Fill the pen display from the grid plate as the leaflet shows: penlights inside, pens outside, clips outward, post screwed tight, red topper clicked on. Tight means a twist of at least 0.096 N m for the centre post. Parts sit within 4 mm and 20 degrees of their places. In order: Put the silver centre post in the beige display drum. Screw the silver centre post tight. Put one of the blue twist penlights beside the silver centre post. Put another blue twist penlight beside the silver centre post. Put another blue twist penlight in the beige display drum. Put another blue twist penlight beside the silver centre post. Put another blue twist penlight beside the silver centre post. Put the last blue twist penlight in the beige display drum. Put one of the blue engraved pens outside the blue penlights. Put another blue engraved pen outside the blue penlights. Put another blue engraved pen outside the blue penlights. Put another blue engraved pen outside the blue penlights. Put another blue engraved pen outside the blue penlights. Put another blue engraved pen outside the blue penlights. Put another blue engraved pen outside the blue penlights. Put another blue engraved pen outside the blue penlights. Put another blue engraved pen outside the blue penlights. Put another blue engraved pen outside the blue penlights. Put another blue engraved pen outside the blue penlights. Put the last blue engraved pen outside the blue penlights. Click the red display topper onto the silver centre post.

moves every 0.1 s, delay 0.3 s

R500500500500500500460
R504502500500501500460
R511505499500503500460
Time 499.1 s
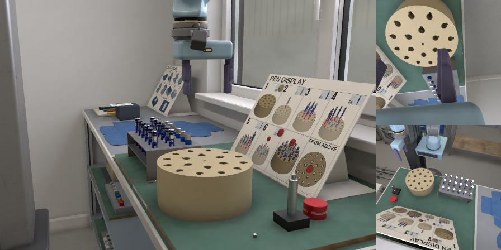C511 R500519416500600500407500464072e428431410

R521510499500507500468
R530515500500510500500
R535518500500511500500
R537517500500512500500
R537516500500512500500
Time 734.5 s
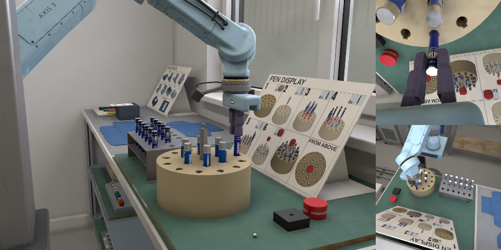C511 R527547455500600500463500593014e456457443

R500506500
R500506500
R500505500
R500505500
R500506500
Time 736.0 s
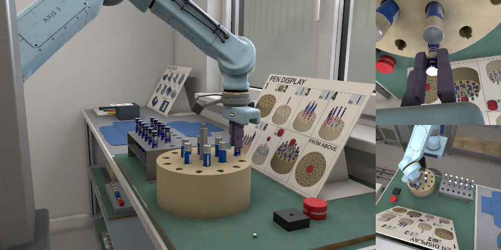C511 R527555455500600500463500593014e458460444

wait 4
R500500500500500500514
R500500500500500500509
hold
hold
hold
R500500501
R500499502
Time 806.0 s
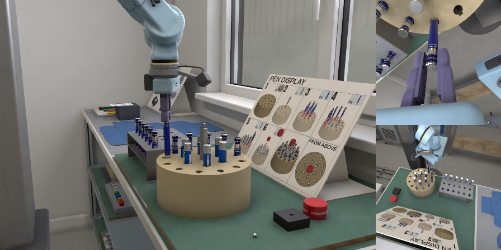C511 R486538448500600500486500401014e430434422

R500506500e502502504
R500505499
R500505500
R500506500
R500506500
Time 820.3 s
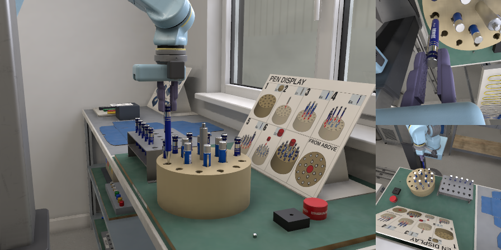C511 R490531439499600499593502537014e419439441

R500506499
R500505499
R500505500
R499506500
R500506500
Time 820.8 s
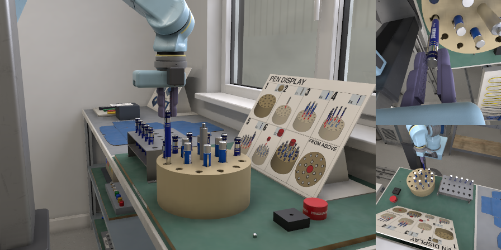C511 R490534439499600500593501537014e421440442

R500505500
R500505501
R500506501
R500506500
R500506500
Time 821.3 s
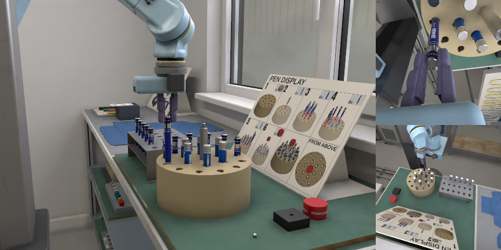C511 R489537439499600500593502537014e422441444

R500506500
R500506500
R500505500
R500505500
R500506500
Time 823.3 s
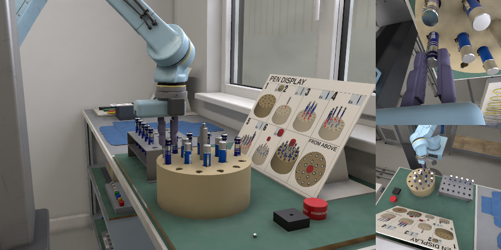C511 R490549439498600499593502537014e428446449

R501503500
hold
R500502500
R500502500
R500502500
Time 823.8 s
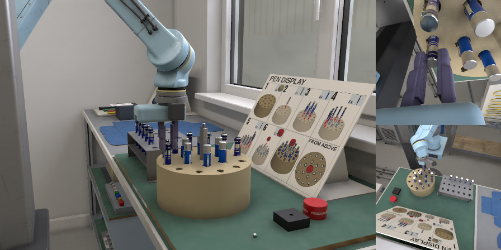C511 R490552439498600500593502537014e429447450

R500500500
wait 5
R500500500500500500514
R500500500500500500509
hold
hold
hold
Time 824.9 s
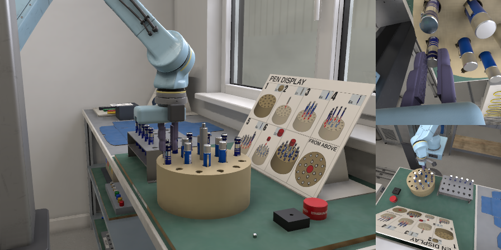C511 R490552439499600500593502537015e430448450

R501500500
R502499501
hold
hold
R500499500
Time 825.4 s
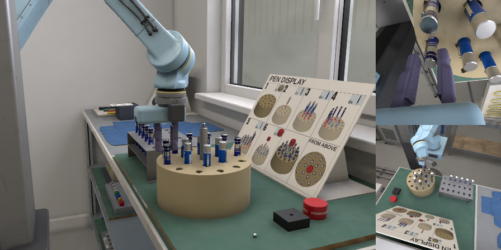C511 R490552439499600500593502537023e430448450

R500493499
R500485500500499500500
R498479506500494500500
R495477513500487500500
R493485520500480500500
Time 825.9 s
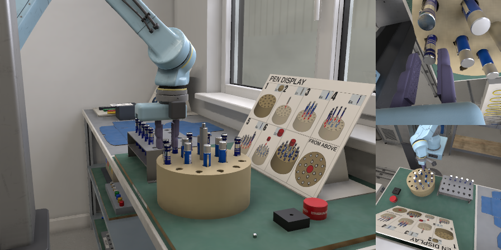C511 R490550439499600499593502537023e429447450

R491494524501474500500
R491499526501473500500
R491499526500473500500
R491499526500473500500
R491499526501472500500
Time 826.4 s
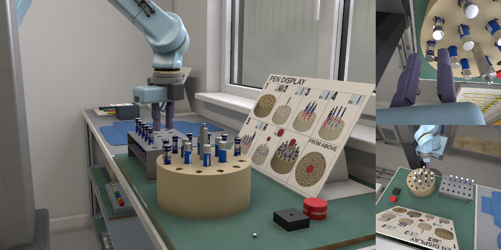C511 R487542449499600500575501566023e423442445

R491498526501472500500
R491499526500473499500
R491499527500473499500
R492499526501473500500
R492499526501473500500
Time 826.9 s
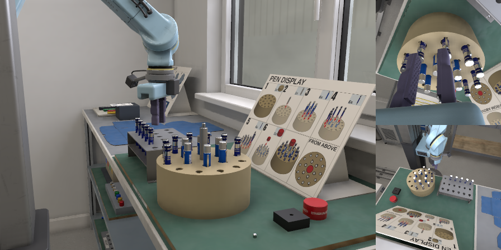C511 R482541463499600500531500595023e420441444

R491498526500472500500
R490498526500473500500
R491499526500473500500
R491499526500472500500
R491500526501473500500
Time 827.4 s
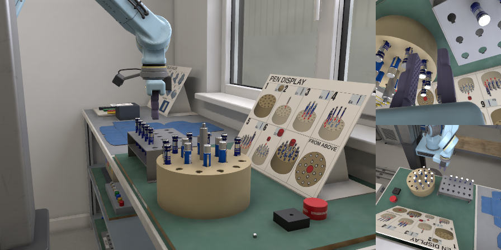C511 R477541478500600500480500598023e420441445

R492508524501475500500
R493517520500478499500
R495520513500486499500
R498517505
R500510500500499500500
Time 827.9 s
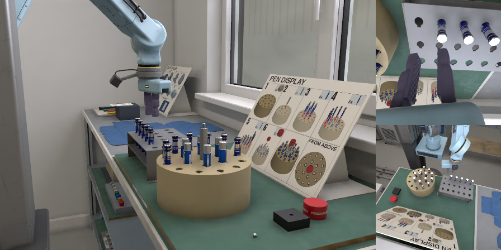C511 R472543491500600500436500576023e421444448

hold
hold
hold
R500502500
R500505500
R500509500
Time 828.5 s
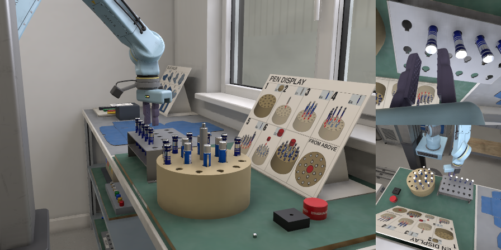C511 R472549493500600500429500570023e423447452

R499512500
R499513501
R500512501
R502509499
R502506498
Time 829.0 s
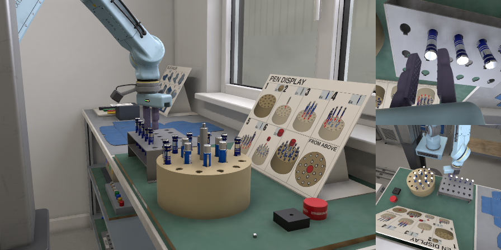C511 R471552493500600500429500570023e424448454

hold
hold
hold
R500500500500500500486
hold
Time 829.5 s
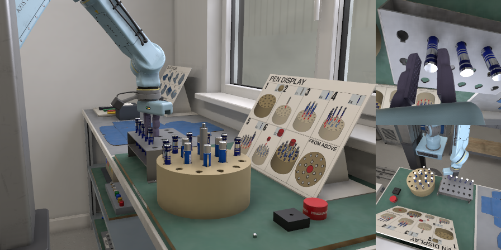C511 R472556493500600500429500570023e425450455

hold
hold
hold
R500500500500500500495
hold
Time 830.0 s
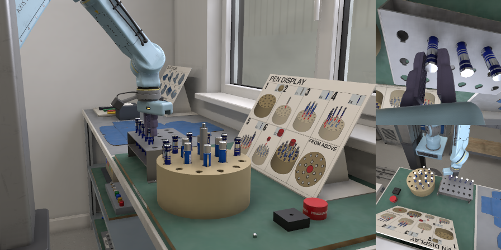C511 R472556493500600500429500570014e425450455

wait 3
R500493500
R500484500
R500472500
R500462500
R499458500
R499458499
R501459498500502500500
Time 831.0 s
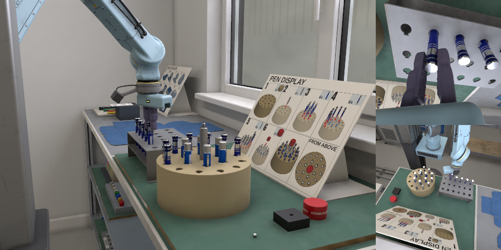C511 R472550493500600500429500570014e423447452

R501460496500505500500
R503463491500511501500
R506470486500517501500
R508481482500522500500
R508491479500524500500
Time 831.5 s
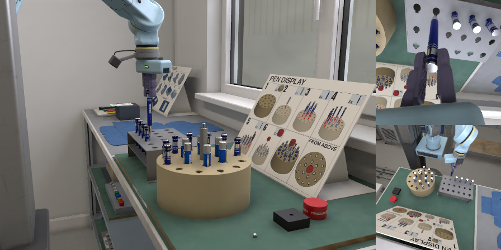C511 R472527492501600500432500573014e418439442

R508497478500525500500
R509499479500526500500
R508500479500525500500
R508501478500525500500
R509500478500525500500
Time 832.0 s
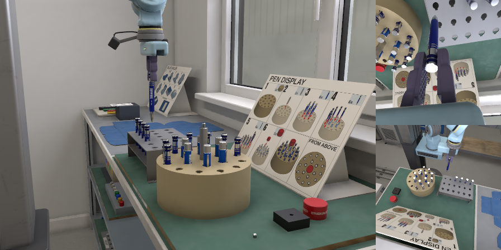C511 R476518482500600501466500594014e416436436

R509500478500525501500
R508500478499525501500
R508500478499524500500
R508501479500524500500
R509501479500525500500
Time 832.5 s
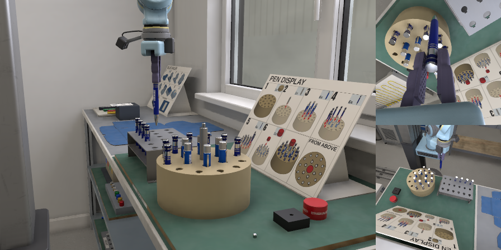C511 R480518472500600501509499600014e415434433

R509500479500525500500
R508500478500526500500
R508500478500525500500
R509500478500525500500
R509500479499525500500
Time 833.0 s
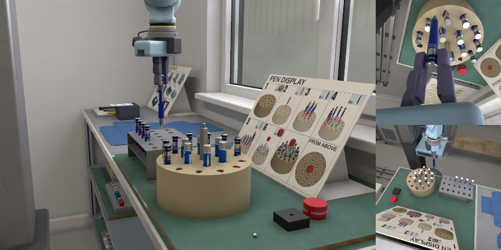C511 R485518458500600500558500582014e415434431

R508500479500525500500
R508500479500525500500e501502506
R509500478500525500500
R509500479500525500500
R508500478500525500500
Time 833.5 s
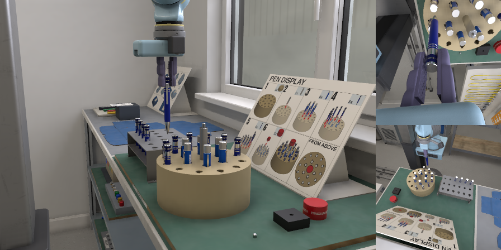C511 R489518447500600500589500545014e416434431

R508500478500525500500
R508504479500525500500
R507517482500520500500
R505528486500515500500
R503527492500509500500
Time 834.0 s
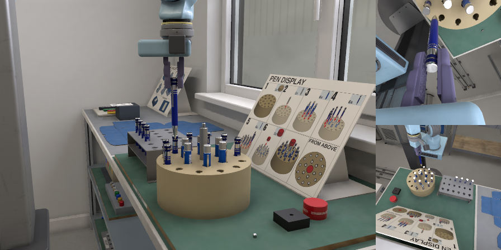C511 R494518435500600500600500499014e418436435

R501518498
R499510500
hold
R500500500
hold
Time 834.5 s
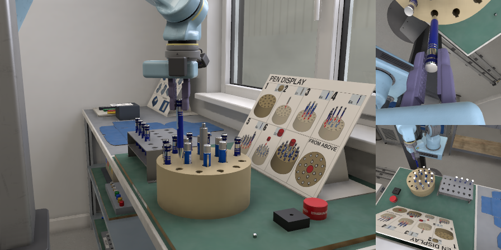C511 R496529428500600500597500475014e425441441

hold
R499502499499500500500
R499504499
R499505500
R499506500
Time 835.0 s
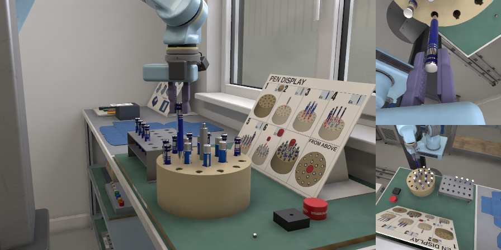C511 R496530428500600500597500475014e425441442

R500506500
R500506500
R500505500
R500505500
R500505500
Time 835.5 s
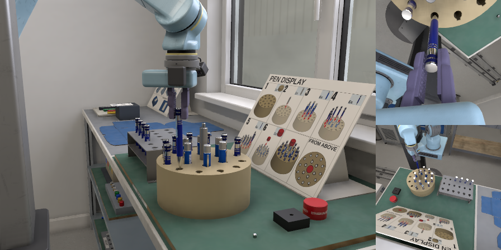C511 R496533428500600500597500475014e426442443

R500505500
R500506500
R500506500
R500506500
R500505500
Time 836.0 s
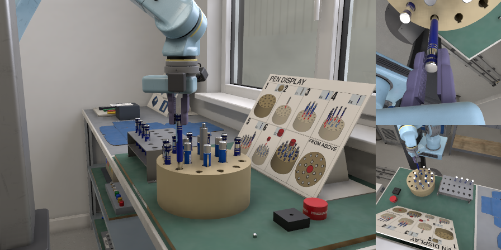C511 R496536428500600500597500475014e427443444

R500505500
R500506500
R500506500
R500506500
R500505500
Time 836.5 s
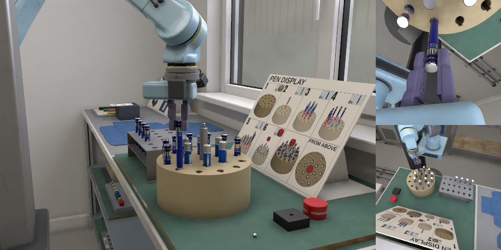C511 R496539428500600500597500475014e429444445

R500505500
R500506500
R500506500
R500506500
R500505500
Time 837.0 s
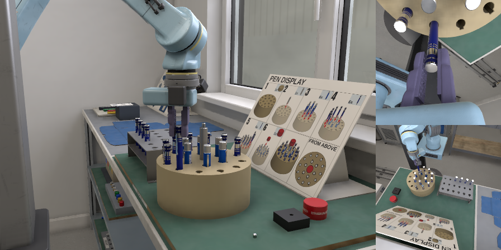C511 R496542428500600500597500475014e431445446

R500505500
R500505500
R500506501
R500506501
R500505500
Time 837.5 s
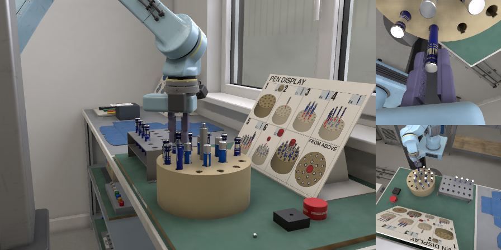C511 R496546428500600500597500475014e432447447

R500505500
R500506500
R500506500
R500505500
R500505500
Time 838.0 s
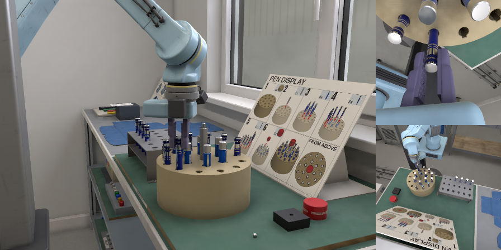C511 R496549428500600500597500475014e434448448

R500506500
R500506500
R500505500
R500505500
R500505500
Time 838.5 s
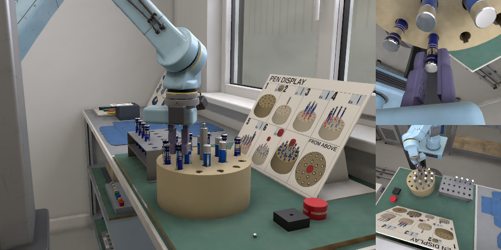C511 R496552428500600500597500475014e436449449

R500503500
R500502500
R500502500
R500502500
R500500500
